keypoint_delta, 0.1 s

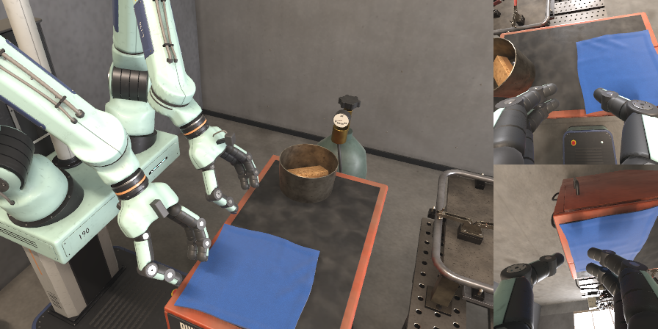R -117 592 481, 44 88 -18, 56 -11 82, 40, tips 0 -32 176, 15 30 178, -15 30 178. L -14 593 689, 51 84 -17, -42 8 -90, 64, tips 0 44 176, 15 -43 178, -15 -42 178. Camera 701, 0 59 80, 100 0 0

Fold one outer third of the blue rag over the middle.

R500504501498501496503500503t500500500i500500500m500500500 L495502497502497494507495501t500500500i500499500m500500500
